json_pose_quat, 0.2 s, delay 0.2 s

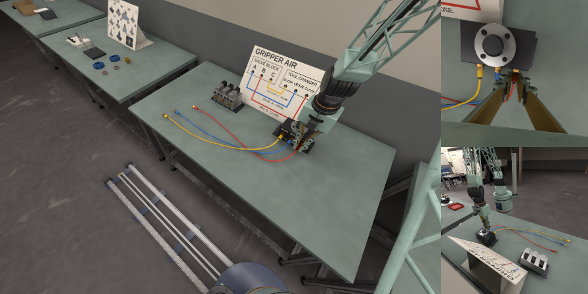R 640 286 64, 1 0 -100, 1 -100 0, 14. Base. Camera 35 257 731, 44 37 -82, 65 -76 0
{"arm": {"position": [0.640, 0.286, 0.064], "rotation": [0.002, -1.000, -0.004, -0.003], "gripper": 0.014}, "base": [0.000, 0.000, 0.000]}

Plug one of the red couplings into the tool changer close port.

{"arm": {"position": [0.639, 0.287, 0.064], "gripper": 0.034}}
